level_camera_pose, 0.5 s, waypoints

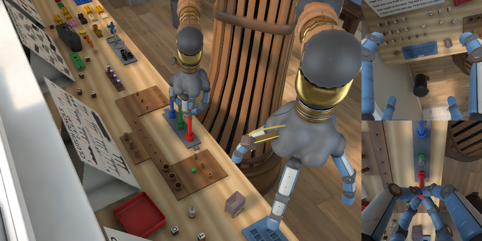R 15 859 883, 0 100 0, 96 0 -28, 10, tips 0 -15 178, 15 -1 178, 0 14 178, -14 0 178. L 204 580 405, 0 100 0, -89 0 45, 195, tips 0 110 179, 110 0 179, 0 -110 179, -110 0 179. Camera 1020, -1 72 70, 100 2 0
R504715471500600500596500472010t500500500i500500500m500500500r500500500 L551645351500600500411500545195t500500500i500500500m500500500r500500500

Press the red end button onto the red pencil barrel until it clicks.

R504714471500600500596500472022t500493500i508500500m500508500r491500500
